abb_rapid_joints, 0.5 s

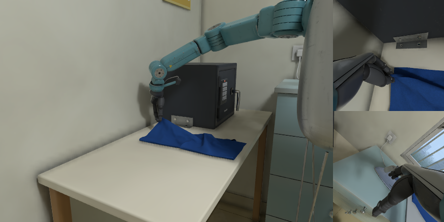R joints 123 1 -87 105 -100 96 -77, 403 76 1125, -1 0 -100, 100 0 -1, 96, tips 15 -12 123, 21 106 124, 4 106 125. L joints 92 57 124 71 -78 -59 -89, 122 734 815, -23 -25 -94, -64 -69 34, 0, tips 15 -40 125, 22 -52 126, 5 -45 125. Torso joints 295. Camera -757 176 1091, 84 50 -23, 51 -86 -1
T_ROB_R: MoveAbsJ [123.0,0.7,-87.0,104.7,-100.4,95.6,-76.9], vmax, fine, tool0;
T_ROB_R: g_MoveTo 96.0;
T_ROB_R: Set_thumb [15.0,-12.0,123.1];
T_ROB_R: Set_index [21.2,105.6,124.3];
T_ROB_R: Set_middle [4.0,106.3,125.3];
T_ROB_L: MoveAbsJ [92.4,56.6,123.8,70.8,-77.7,-59.4,-89.0], vmax, fine, tool0;
T_ROB_L: g_MoveTo 0.0;
T_ROB_L: Set_thumb [14.5,-40.1,124.5];
T_ROB_L: Set_index [21.8,-51.5,125.7];
T_ROB_L: Set_middle [4.8,-45.4,124.9];
Set_torso [295.0];

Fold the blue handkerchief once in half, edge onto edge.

T_ROB_L: MoveAbsJ [90.8,56.3,123.2,68.0,-81.0,-60.0,-82.2], vmax, fine, tool0;
T_ROB_L: Set_thumb [16.2,-52.6,120.0];
T_ROB_L: Set_index [20.4,-43.0,122.4];
T_ROB_L: Set_middle [4.4,-43.7,123.8];
